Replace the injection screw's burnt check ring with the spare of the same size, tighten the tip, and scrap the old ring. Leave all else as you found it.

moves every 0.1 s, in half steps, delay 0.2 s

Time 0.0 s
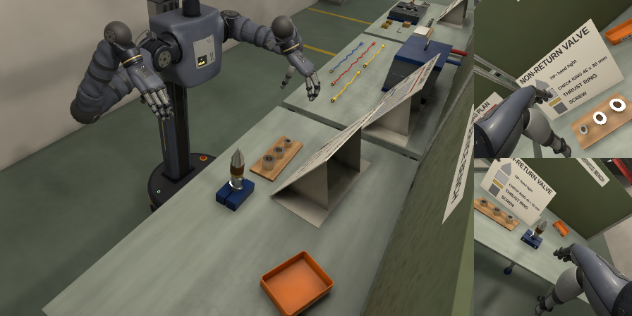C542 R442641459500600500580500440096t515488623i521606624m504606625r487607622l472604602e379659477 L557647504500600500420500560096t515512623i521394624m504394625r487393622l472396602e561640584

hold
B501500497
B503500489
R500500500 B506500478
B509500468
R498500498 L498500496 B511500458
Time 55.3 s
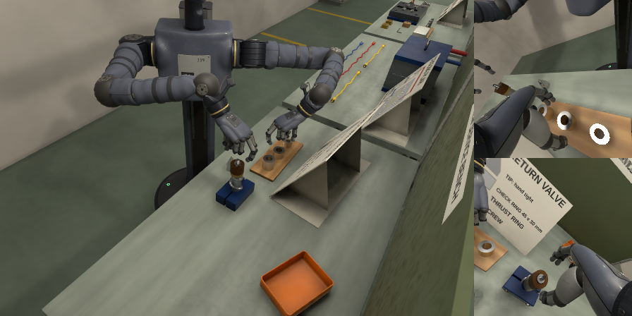C542 R506665437500600500586500449060t515509624i524584626m507584625r490540566l478539560e408634464 L548691489500600500598500520068t515495624i524413625m506412626r490460566l478461560e600642563

R498552500t500503500i500499500m500498500r500500499l501500500 L498558498t500495500i500506500m500505500
R500538500t501512499i500493499m500493499r500501498l501500499 L498548500t500495500i500506500m500505500
R500524500t500503500m500496500r500500501l500500501 L498532500t500495500i500506500m500505500
R500512502i500495500m500495500 L498516500t500496500i500505500m500505500
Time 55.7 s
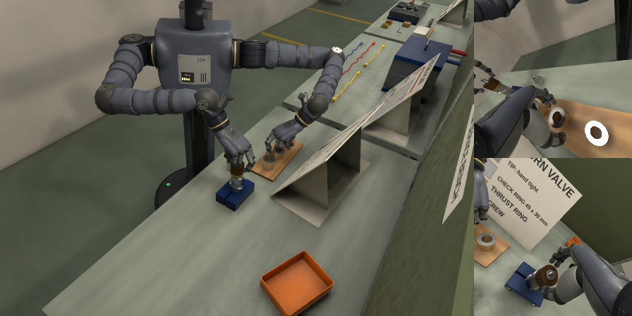C542 R506675437500600500586500449049t515517624i523581626m506580625r490540565l479539559e407640464 L547701488500600501598500520058t515490624i524418625m506417626r490460566l478461560e600641562

R500506502t500497500i500496500m500496500 Lt500496500i500505500m500505500
R500504500i500496500m500496500 L500502500t500496500i500505500m500506500
Rt500497500i500495500m500496500 L500502500t500496500i500505500m500506500
Rm500496500 Lt500496500i500504500m500506500
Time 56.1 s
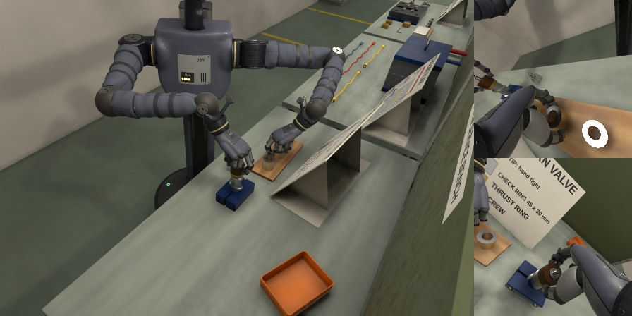C542 R506678437500600500586500450042t515518624i524575625m506574625r490540566l479539560e407642465 L547704488500600500598500520047t515485624i524425625m506423626r490460566l478461560e600641561

Ri500496500m500501500 Lt500496500i500501500m500506500
Rt501511499m500496499r500500499l500500499 Lt500496500i499499500m500501499
Rt502523496i499492498m500491497r500500497l500500497 Lt501489498i499505499m500505498r500500499l501500499
Rt503532491i498487496m499486495l501500497 Lt502478495i499511498m500510496r500500497l501500497
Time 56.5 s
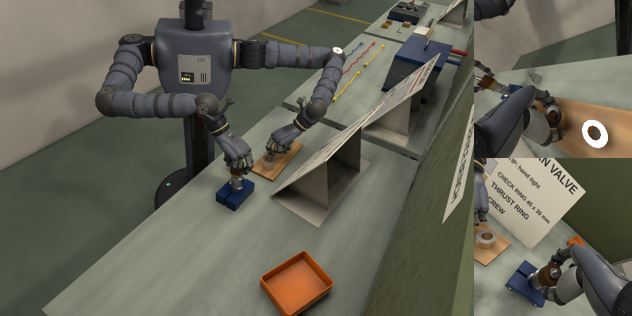C542 R506678437500600500586500449041t515516624i524572625m506572625r490540566l479539560e407642465 L547704488500600500598500520039t515482624i524428625m506428626r490460566l478461560e600641561

Ri498486496r500500497 Lt502478495m500512496
Rt502530491i498483496m499485495r500500497l501501497 Lt501478495i499512498m499513496r500500497
Lt501477494r500500497l501500497
R500496500r500500497 L500496500t502476494i498512497
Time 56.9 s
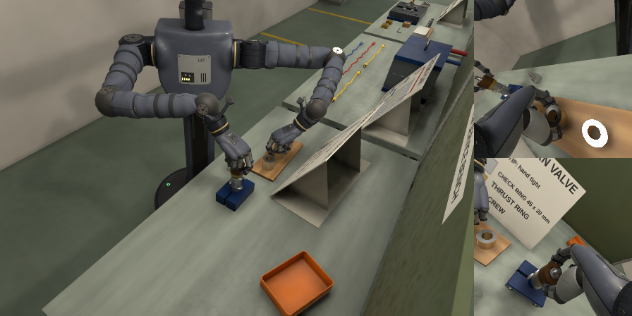C542 R506678437500600500586500450035t516521624i523572625m505570624r490540562l479539556e407642465 L547704488500600500598500520036t515480624i524429625m506429625r490460563l479461557e600641561

R500484500r500500497l500500498e504482498 L500482500i498512497m500513496r500500497
R500466500 L498464500t502475494i498513497r500499497l500500498
R500446502r500501498l500500498 L494446496t502474493l500500498
R498436500 L488434488t502472492i498514496m500514495r500499497l500499498
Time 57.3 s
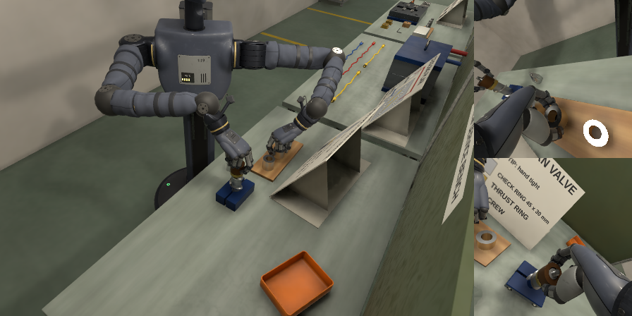C542 R506676436500600500586500449034t515521624i523571625m505569625r490540559l479540554e407641464 L547702488500600500598500520036t515480624i524429625m506429625r490460560l479461554e600641562

R486440492500498500500 L473432469t503469491i498515496m500515495
R471452477500496500500r499501499l500501499 L457436451r500499498l500499499
R447472457500492500500 L446440436500502500500t503469490l500499499e496452412
R428490442500488500500 L440444430m499515494r500499499e491444406
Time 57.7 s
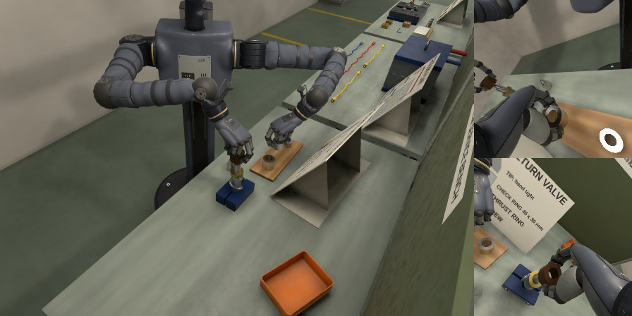C542 R505664435500600500587500450034t515521624i523571625m505569625r491541558l479540552e407635464 L543689484500600500598500520036t515480624i524429625m506430625r490459557l479460552e601640558

R420498436500488500500t501530490m501487495r500501499l500501499 L440448428e483444405
R420500436500488500500 L440450428e475448407
R422498438500486500500 L440452428498502500500i498516496r499499499l500499500
R422498438500486500500 L440452428
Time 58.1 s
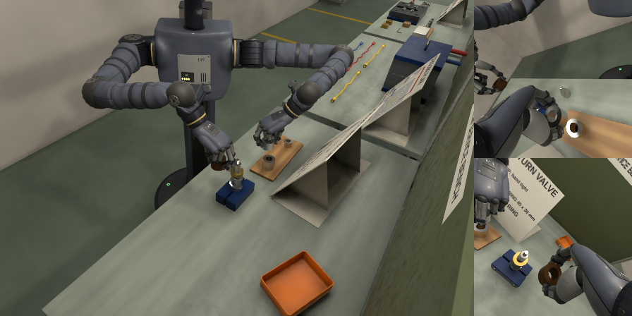C542 R490662422500600500591500458034t515521624i524571625m506569625r490542557l478541551e399635465 L531677468500600500598500519035t515480624i524429625m505429625r490458556l478459551e599629538

R426498442500488500500 L440454428
R431500446500490502500 L440458428500502500500
R443498456500492502500 L442462430e444462424
R457498467500492500500 L446468434
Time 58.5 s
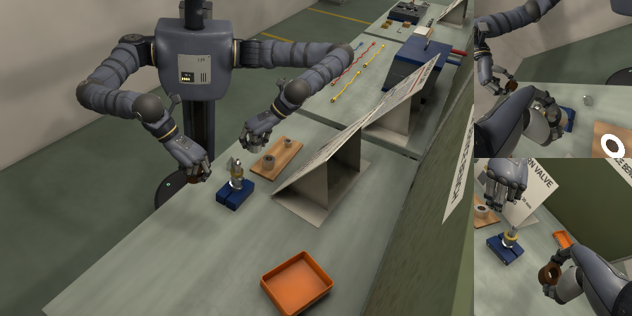C542 R472662407500600500595500467034t514521624i524571625m506570625r490542556l478542551e394637465 L517666450501600501598499517035t515480624i524429625m505429625r490457556l478458551e588617514

R473496479 L455482447
R484496488498498500500 L465494461
R494496496 L483504480
L496508494t501470491
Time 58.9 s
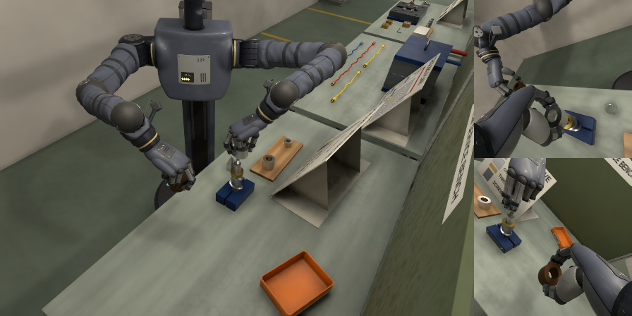C542 R465662401500600500596500471034t514521624i524571625m506570625r490542556l478542551e394636465 L507662437501600501599499517035t515480624i524429625m505429625r490457556l478458551e578613501

R500498502 L502506502
L500502504
L500500502
hold
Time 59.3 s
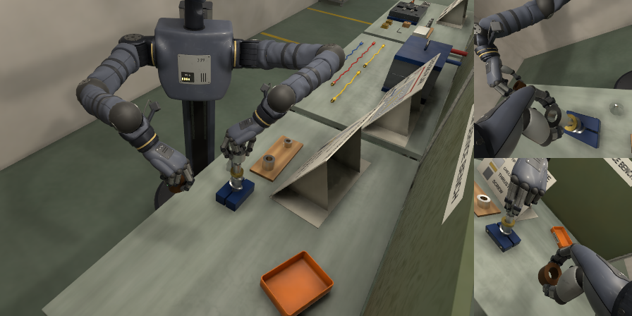C542 R465662401500600500596500471034t514521624i524571625m506570625r490542556l478542551e394636465 L506664437500600500599500517035t515480624i524429625m505429625r490457556l478458551e577614500

Rt503530491r500501499
hold
R500496502
hold
R500496502 L498496502500502500500
R500496502
hold
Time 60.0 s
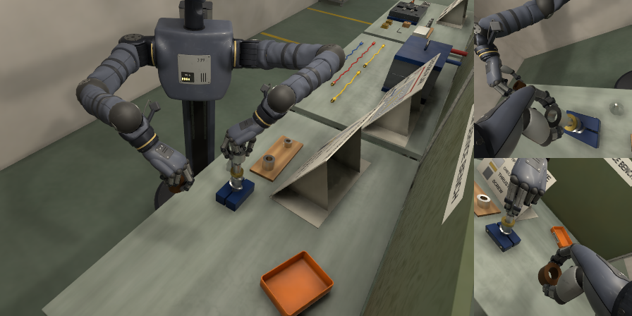C542 R464662401500600500596500471034t514521624i524571625m506570625r490543556l478542551e394636465 L506664437500600500599500517035t515480624i524429625m505429625r490457556l478458551e578614500

R500496502
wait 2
L500508502
L500520504
L500524502
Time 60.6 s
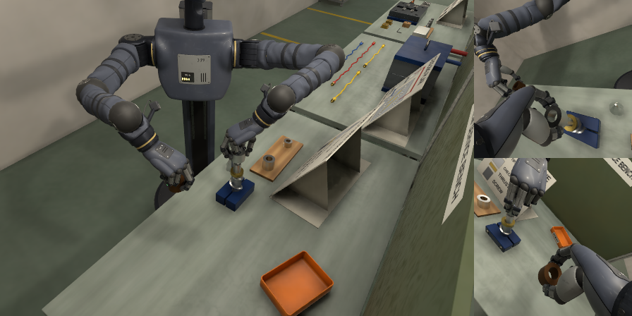C542 R464662401500600500596500471034t514521624i524571625m506570625r490543556l478542551e394636465 L506664437500600500599500516035t515480624i524429625m505429625r490457556l478458551e577614500

L500522502e502504500
Rt504530491 L500518502e500500500
L498512502
L498506502
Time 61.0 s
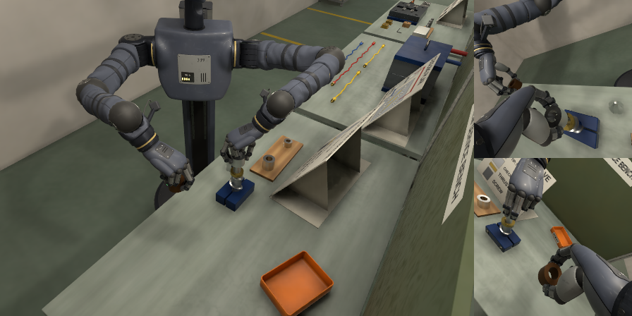C542 R465662401500600500596500471034t514521624i524571625m506570625r490543556l478542551e394636465 L506670437500600500599500516035t515480624i524429625m505429625r490457556l478458551e578616500

hold
hold
hold
L500512502
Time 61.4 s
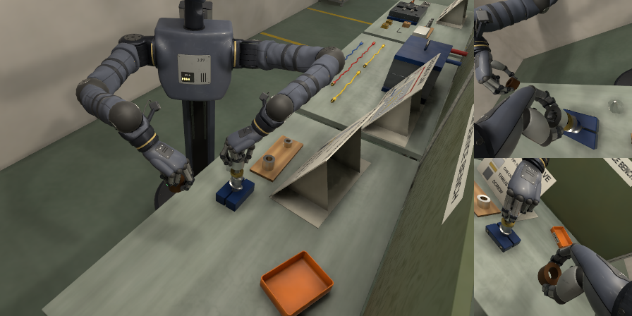C542 R465662401500600500596500471034t515521624i524571625m506569625r490543556l478542551e394636465 L506671437500600500599500516035t515480624i524429625m505429625r490457556l478458551e578616500

L500526502
L500528500
L500522500t502477494i498512497m501511496
Lt500492499i499504499m500504499
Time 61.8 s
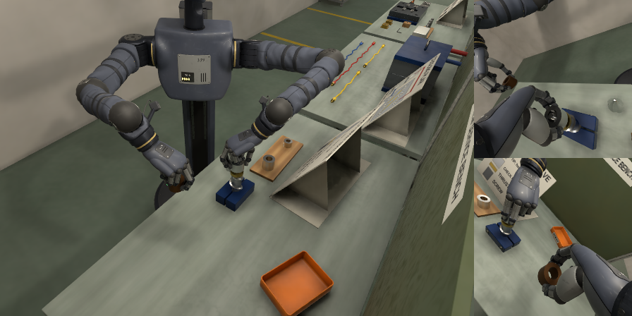C542 R465662401500600500596500471034t515521624i524571625m506569625r490543556l478542551e394636465 L506676437500600500599500516035t514480624i524429625m505429625r490457556l478458551e578618499

Lt500501500i500499500m500499500
Lt500502500i500498500m499498500
Lt500502500i500497500m500497500
Lt500503500i500496500m500496500
Lt500510500i500489500m500489500r500500503l501502502
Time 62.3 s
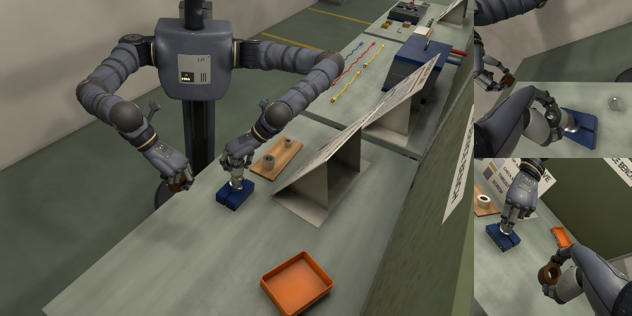C542 R464662401500600500596500471034t515521624i524571625m506569625r490543556l478542551e394636465 L506677437500600500599500516040t514483624i524427626m505427626r490457556l478458551e578619499

Li500489500m501489500r500501504l500501503
Lt501507500r500502507l501502506
Lt501502500r500501504l500501504
L500484502r500500504
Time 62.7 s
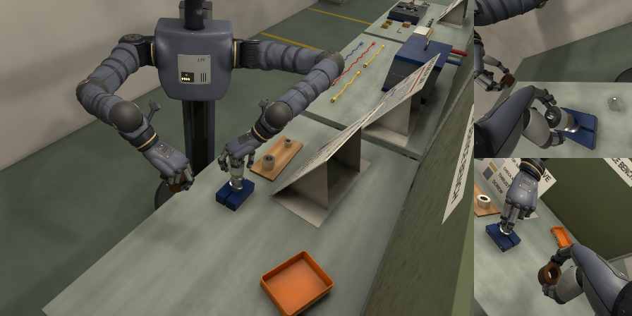C542 R464662401500600500596500471034t515521624i524571625m506569625r490543556l478542551e394636465 L506677437500600500599500516059t514491624i524417626m506417626r490458559l478460553e578619499

L500466502r500500502l500500502
L500442504498498500500r500500502e500472510
L500426506500494500500t500502500i500497500m500497500r500500502e502464516
L501448528500474500500t500504500i500496500m500496500l501500501e517468534
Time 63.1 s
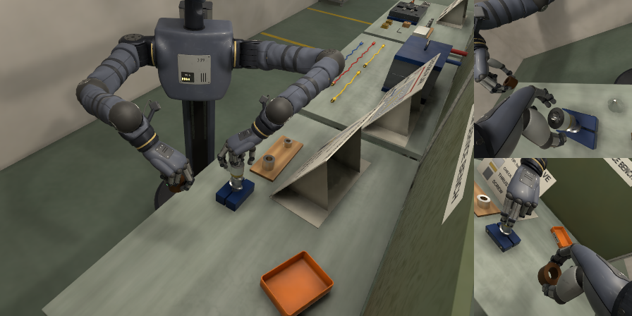C542 R464662401500600500596500471034t515521624i524571625m506569625r490543556l478542551e394636465 L506672437500600500599500517062t515492624i524415626m506415626r490459564l478461557e578618500

L503486552500452500500r500501501l501500501e536472559
L504512568500440500500t500502500r500501501e540472571
L502522570500436500500e530468567
L498528562500436500500
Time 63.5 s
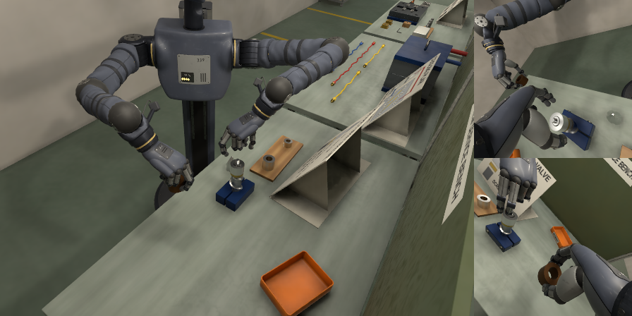C542 R464662401500600500596500471034t516521624i524571625m506569625r490543556l478542551e394636465 L506665446501600500589499546069t515496624i524411626m506411626r490460566l479461559e584609511

L497526552500438502500e511480536
R498498500 L497526542502436502500e510506512
L497528536502434500500e506526488
L497530528500434500500e493520472
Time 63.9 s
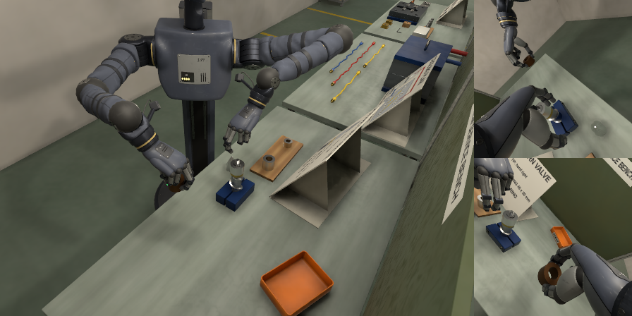C542 R464662401500600500596500471034t515521624i524571625m506569625r490543556l478542551e394636465 L506670457500600500563500578069t515496624i524411626m506411626r490460566l479461559e587605519

L495528520498432500500
L492526516498432500500
L492526516500434500500
L494528516500434500500e434478432
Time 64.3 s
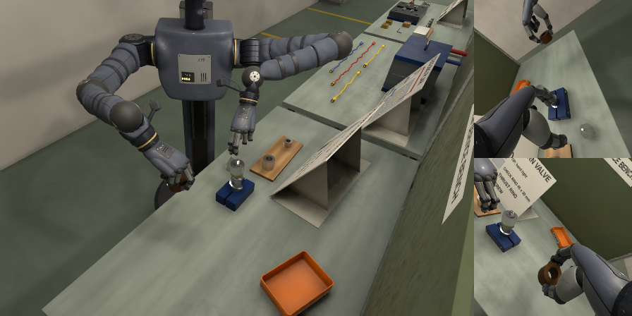C542 R465662401500600500596500471034t516521624i524571625m506569625r490543556l478542551e394636465 L505677463500600500518500598069t515496624i524411626m506411626r490460566l479461559e585608514

L494530516500432500500e426480428
L494530516500432500500e422490430
L492530516502434500500e422500436
L492528516502436500500
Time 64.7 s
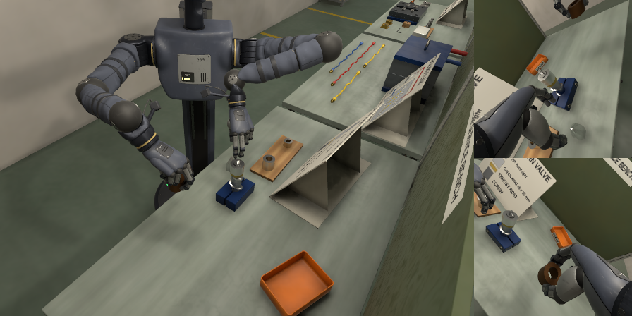C542 R464662401500600500596500471034t516521624i524571625m506569625r490543556l478542551e394636465 L504684467500600499462500593069t515496624i524411626m506411626r490460566l479461559e569604496

L494526516500438500500
L496522512500446498500e443508462
Rt502530491i498483495m500487496 L498518510500458498500e453498477
L498512508500470500500e470498487
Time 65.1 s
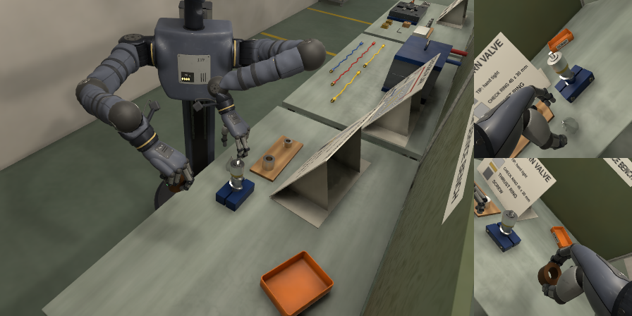C542 R464662401500600500596500471034t516521624i524571625m506569625r490543556l478542551e394636465 L502689470500600500426500567069t515496624i524411626m506411626r490460566l479461559e555606486

L498506506500482500500
L500504504500492500500
L500502502502496500500
hold
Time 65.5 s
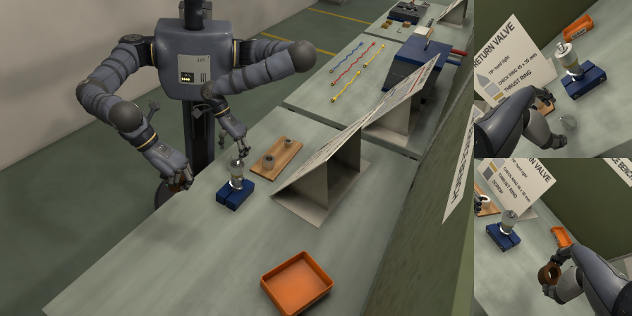C542 R464662401500600500596500471034t515521624i524571625m507570625r490543556l478542551e394636465 L502691471500600499416501555069t515496624i524411626m506411626r490460566l479461559e550606484

hold
L500504500t500499500m500501500
L500518500t500491500i500509500m500505500
L500536502t500495500
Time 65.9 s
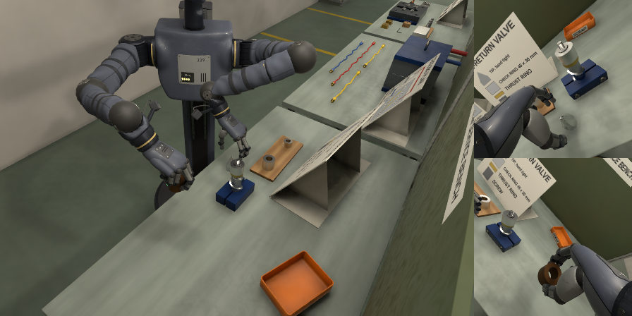C542 R464662401500600500596500471034t515521624i524571625m507570625r490543556l478542551e394636465 L502691471500600500416500554069t515496624i524411626m506411626r490460566l479461559e550606483

L500554502t500496500i500504500m500505500
L500560500498500502500t500496500i500505500m500505500
L500550500i500505500m500505500
L500534502m500505500
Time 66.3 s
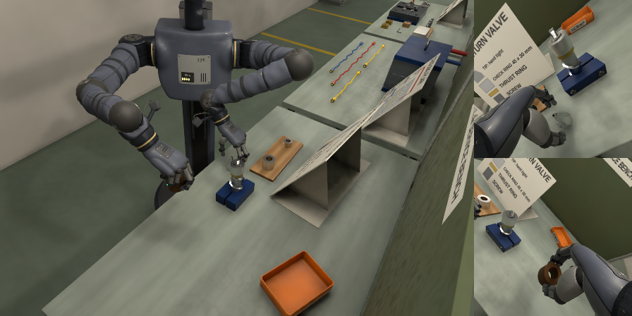C542 R464662401500600500596500471034t515521624i524571625m507570625r490543556l478542551e394636465 L502701471500600500416500554057t515490625i524418626m506417626r490460566l479461559e549611481

L500516502t500496500i500506500m500505500
L500506500t500496500i500505500m500506500
Lt500496500i500506500m500506500
L500502502t500496500i500506500m500506500
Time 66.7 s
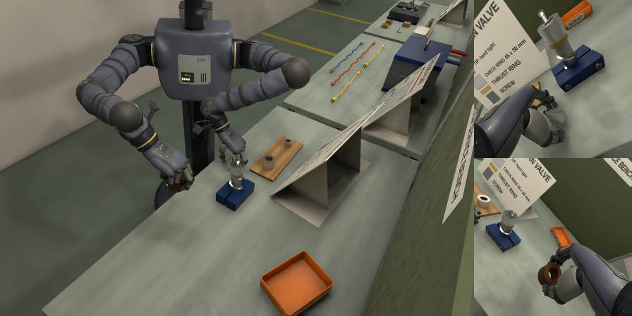C542 R464662401500600500596500471034t515521624i524571625m507570625r490543556l478542551e394636465 L502707471500600500416500554046t515485625i524425626m506423626r490460566l479461559e547617478

Lt500496500i500506500m500506500
Lt500495500i500501500m500506500
Lt500495500m500506500
Lt500499500i500502500m500501500
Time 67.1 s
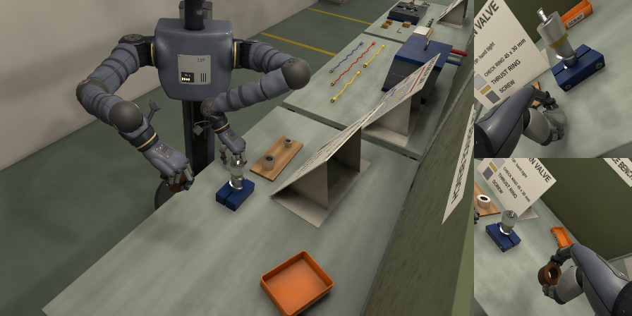C542 R464662401500600500596500471034t515521624i524571625m507570625r490543556l478542551e394636465 L502707471500600500416500554034t515480625i524431626m506431626r490460566l479461559e547617478

Lt501488497i499509498m500506497r500500499l500500499
Lt502477494i498514497m500512495r500500497l500500497
Lt503468490i498517495m499516493
L500498500r500500497
Lt503468489i498517495m499515494r500500497l501499498
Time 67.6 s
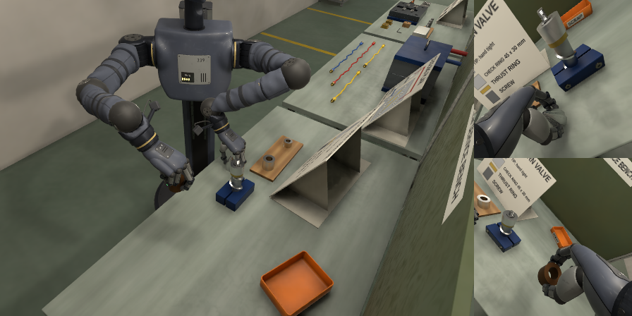C542 R464662401500600500596500471034t515521624i524571625m507570625r490543556l478542551e394636465 L502707471499600500416500554030t515478624i524433626m506433625r490460564l479461557e547618478

Ll501499498
Lr500500497l501499498
L502498498r500499497l500500498
hold
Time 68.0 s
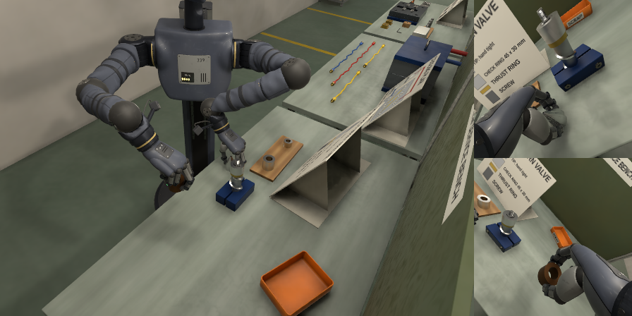C542 R464662401500600500596500471034t515521624i524571625m507570625r490543556l478542551e394636465 L502707471500600500416500554029t515477624i524433626m505434625r490460561l479460555e547618478

L500498500r500499497l500500498
hold
hold
L500480502r500499499l500499499e498480506
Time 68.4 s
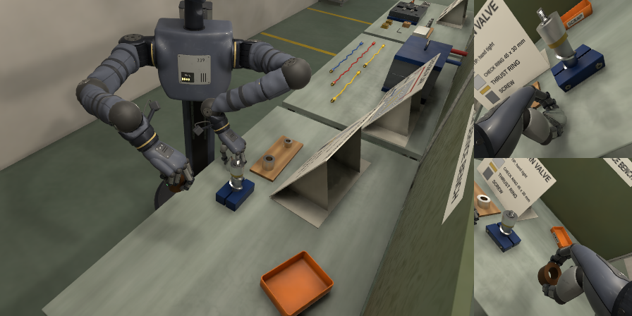C542 R464662401500600500596500471034t515521624i524571625m507570625r490543556l478542551e394636465 L502707470500600500416500554029t515477624i524433626m505434625r490459558l479460553e547617478

L500462500
L500442492500498500500
L502426484500494500500r500499499
L503414470500490500500
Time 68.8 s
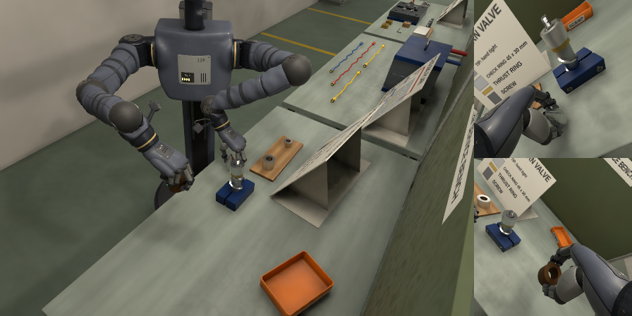C542 R464662401500600500596500471034t515521624i524571625m507570625r490543556l478542551e394636465 L502702470500600500415500553029t515477624i524433626m505434625r490458556l478459551e549612480

Rt504530491m499486495 L505410458500486498500
L505412448500482500500e509456524
L506414442500480500500e503462520
L508416436500480500500e496470514
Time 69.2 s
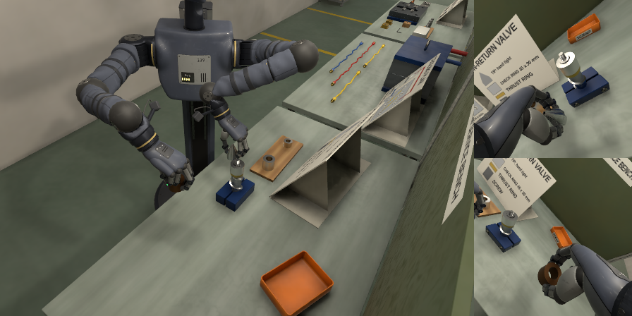C542 R465662401500600500596500471034t515521624i524571625m507569625r490543556l478542551e394636465 L503686464500600500412500547029t515477624i524433626m505434625r490458556l478459551e552605485

L508422434500480500500e484462514
L508430434500478500500e472456513
L506440438498478500500e470472505
L506464444498482500500e474494493
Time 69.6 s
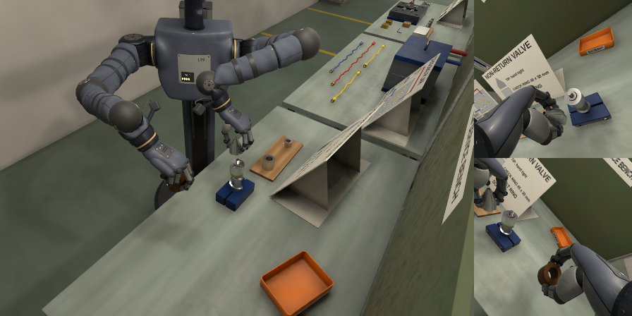C542 R465662401500600500596500471034t516521624i524571625m506569625r490543556l478542551e394636465 L505667448500600500405500531028t515477624i524433626m505434625r490457556l478459551e549594489

L505492454500486500500
L505508474500492500500
L502512492
Rt501530491m500487495 L500506502
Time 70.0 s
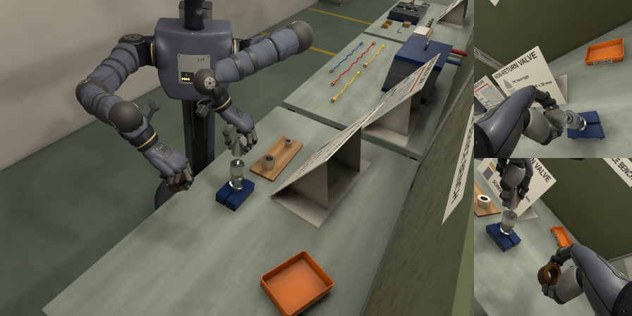C542 R464662401500600500596500471034t516521624i524571625m506569625r490543556l478542551e394636465 L506661438499600500402499520028t515477624i524433626m505434625r490457556l478459551e545594488

L498502504498500500500
hold
hold
hold
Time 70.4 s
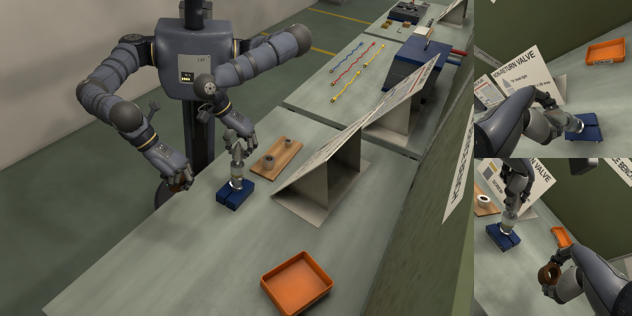C542 R464662401500600500596500471034t516521624i524571625m506569625r490543556l478542551e394636465 L506663437500600500402500519028t515477624i524433626m505434625r490457556l478459551e545595487

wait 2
L500498504
hold
Lt502469490i497518494
hold
